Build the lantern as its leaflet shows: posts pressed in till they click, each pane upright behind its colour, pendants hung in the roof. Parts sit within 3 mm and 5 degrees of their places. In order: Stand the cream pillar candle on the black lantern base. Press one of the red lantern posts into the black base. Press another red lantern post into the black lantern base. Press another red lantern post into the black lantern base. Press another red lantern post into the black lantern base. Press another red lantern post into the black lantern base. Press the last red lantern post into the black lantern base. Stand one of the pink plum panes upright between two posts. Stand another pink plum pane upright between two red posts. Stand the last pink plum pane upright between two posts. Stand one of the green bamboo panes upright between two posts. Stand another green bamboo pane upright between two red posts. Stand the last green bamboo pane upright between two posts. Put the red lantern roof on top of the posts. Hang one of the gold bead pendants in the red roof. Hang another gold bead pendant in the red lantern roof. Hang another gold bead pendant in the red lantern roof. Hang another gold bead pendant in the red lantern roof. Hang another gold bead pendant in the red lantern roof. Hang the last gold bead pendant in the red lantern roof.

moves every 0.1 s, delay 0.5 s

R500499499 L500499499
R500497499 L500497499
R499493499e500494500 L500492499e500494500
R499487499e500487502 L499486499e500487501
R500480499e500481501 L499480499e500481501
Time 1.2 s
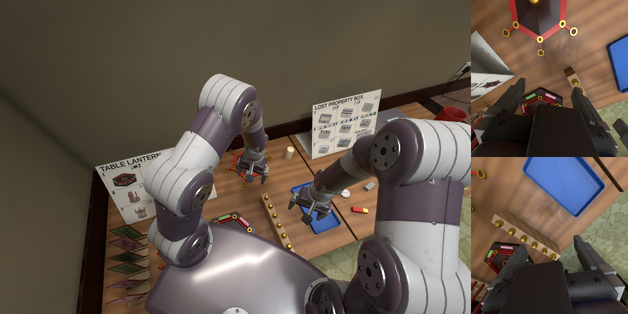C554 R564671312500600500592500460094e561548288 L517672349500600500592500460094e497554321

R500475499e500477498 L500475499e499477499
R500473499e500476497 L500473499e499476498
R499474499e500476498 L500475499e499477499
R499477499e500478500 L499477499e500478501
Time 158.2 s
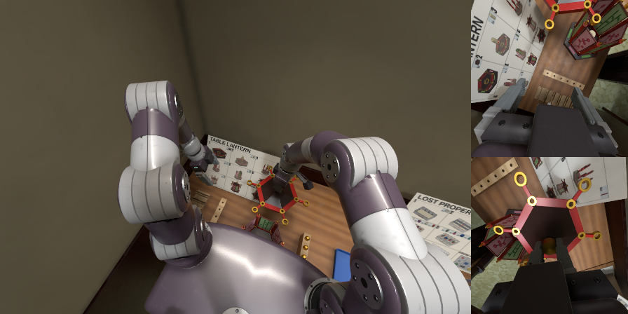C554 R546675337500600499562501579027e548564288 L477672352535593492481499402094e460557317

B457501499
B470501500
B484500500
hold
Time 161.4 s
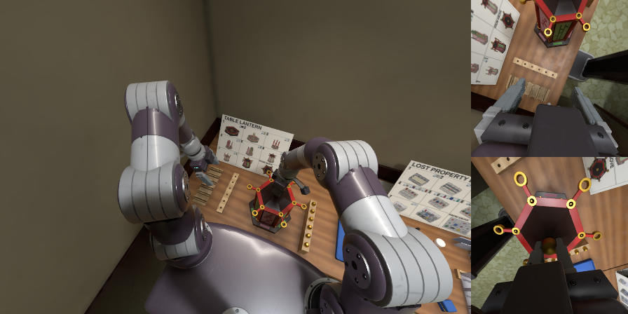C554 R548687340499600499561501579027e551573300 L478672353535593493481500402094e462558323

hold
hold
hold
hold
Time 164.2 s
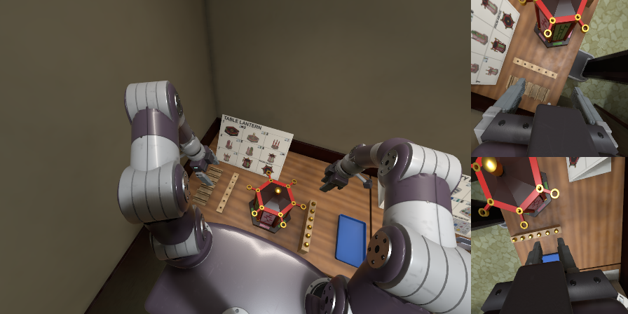C554 R595678342485599506541500591033e581570295 L477672353535593493481500402094e462558323

R499548499
R499543499
R499532499
R499519500
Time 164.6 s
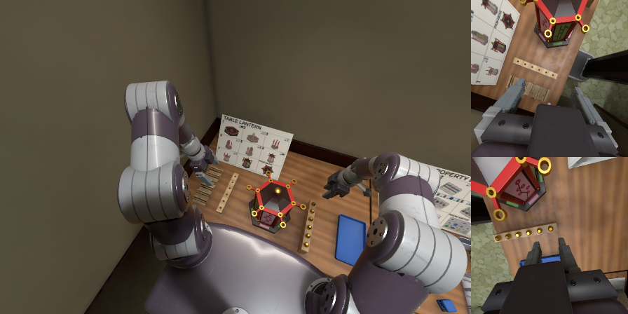C554 R603702342483598506539501592036e590591300 L477672353535593493481500402094e462558323

R499508500
hold
hold
R499499499500500500500
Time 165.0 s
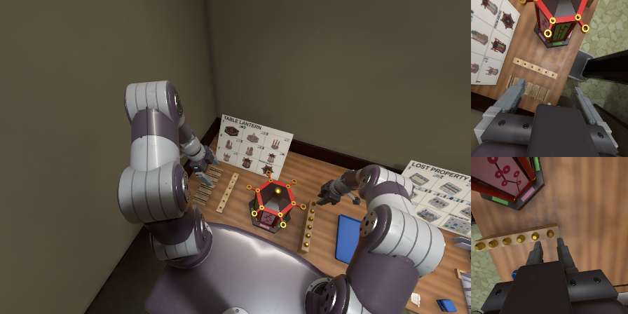C554 R603719342483598507539500592031e592606302 L477672353535593493481500402094e462558323

R499501499
R498506500
R497512501
R497518502
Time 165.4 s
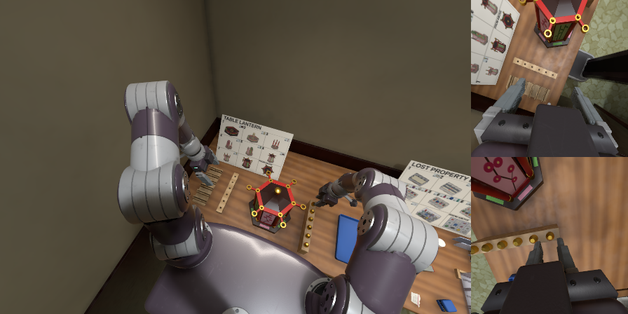C554 R603721342484598507539500592031e592608303 L477672353535593493481500402094e462558323

R498521501
R500516501
R500511499
hold
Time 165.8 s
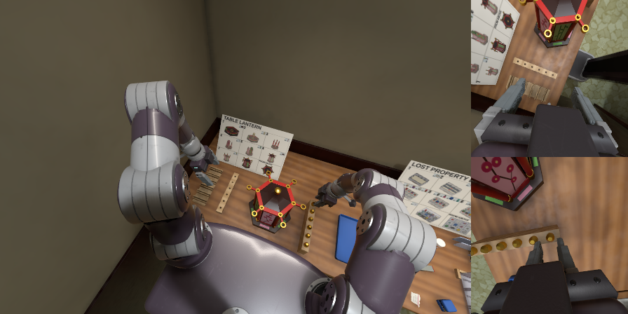C554 R602723342484598507539500592031e591609303 L477672353535593493481500402094e462558323

hold
R500499499
R500499499500500500469
hold
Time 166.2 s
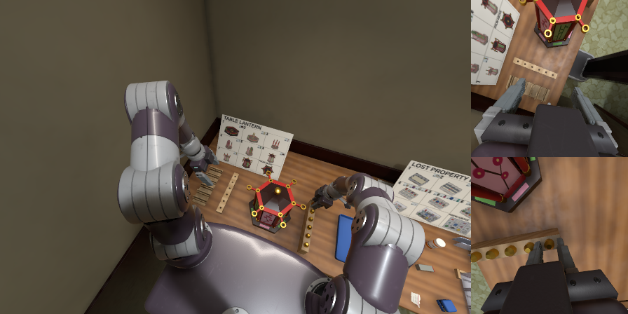C554 R602732343484598507539500592031e591618304 L477672353535593493481500402094e462558323

hold
hold
hold
hold
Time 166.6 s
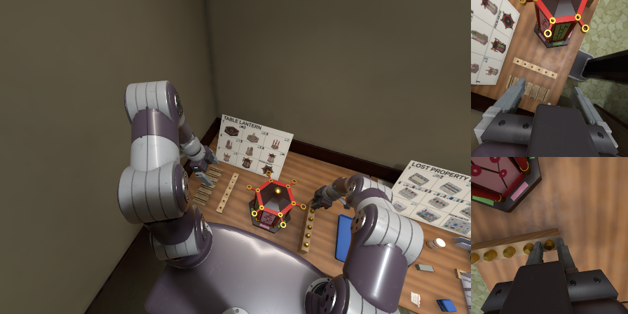C554 R602732343484598507539500592020e591619304 L477672353535593493481500402094e462558323

hold
hold
R499499500
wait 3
R500491500
R500480500
R500468500
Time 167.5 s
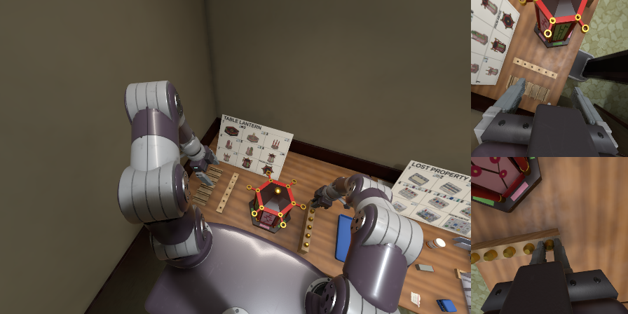C554 R601732343484598507539500592020e591619304 L477672353535593493481500402094e462558323

R501459499
R500453500
R499450501
R499448500
R500446499
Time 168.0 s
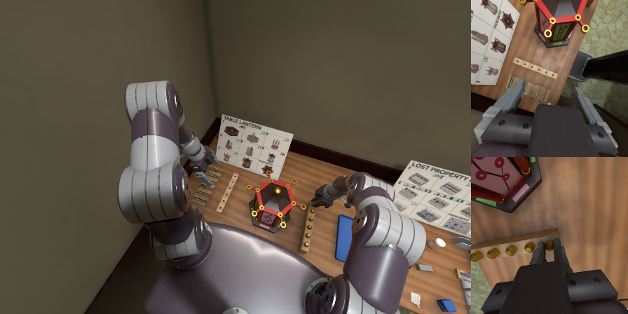C554 R601728343484598507539500592020e591615304 L477672353535593493481500402094e462558323

R501443499
R499445500
R488448504
R475456509
